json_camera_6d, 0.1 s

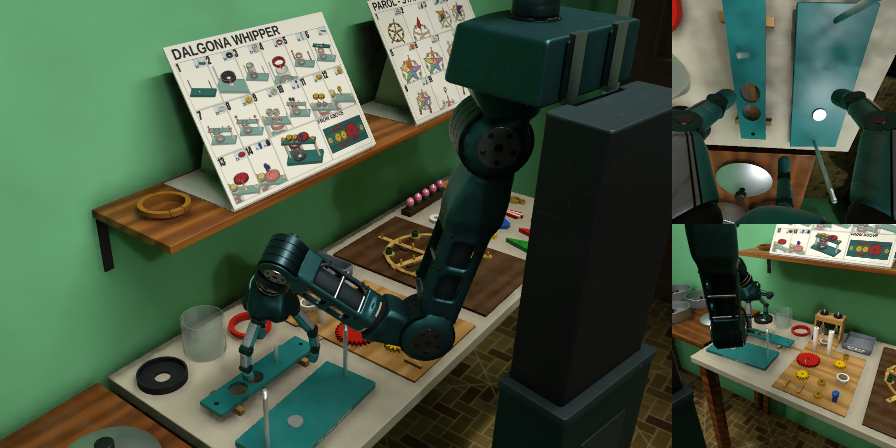R -111 231 1276, 1 89 46, 43 41 -80, 121, tips 0 -69 153, 60 34 153, -60 34 153. Base. Camera 1698, 0 -89 -45
{"arm": {"position": [-0.111, 0.231, 1.276], "rotation": [0.903, -0.200, 0.381, 0.430, 0.409, -0.805], "gripper": 0.121, "thumb": [0.000, -0.069, 0.153], "index": [0.060, 0.034, 0.153], "middle": [-0.060, 0.034, 0.153]}, "base": [0.000, 0.000, 0.000]}

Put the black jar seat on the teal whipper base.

{"arm": {"position": [-0.111, 0.251, 1.286], "rotation": [0.903, -0.200, 0.381, 0.430, 0.409, -0.805], "gripper": 0.121, "thumb": [0.000, -0.069, 0.153], "index": [0.059, 0.035, 0.153], "middle": [-0.059, 0.035, 0.153]}, "base": [0.000, 0.000, 0.000]}
